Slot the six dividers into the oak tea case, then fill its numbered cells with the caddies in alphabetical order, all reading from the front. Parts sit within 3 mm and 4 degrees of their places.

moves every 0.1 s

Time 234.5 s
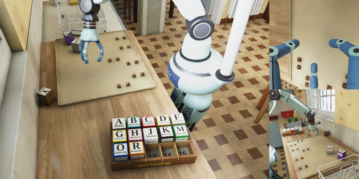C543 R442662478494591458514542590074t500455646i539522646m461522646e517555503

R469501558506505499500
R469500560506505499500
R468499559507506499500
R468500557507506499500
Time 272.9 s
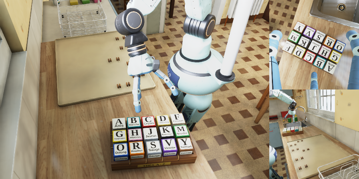C543 R510632380528584453404526490142t500417647i571541646m429541646e544546471

hold
hold
hold
hold
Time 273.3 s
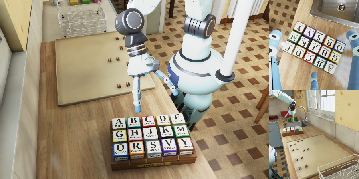C543 R510632380528584453404526490142t500417647i571541646m429541646e544546471

done
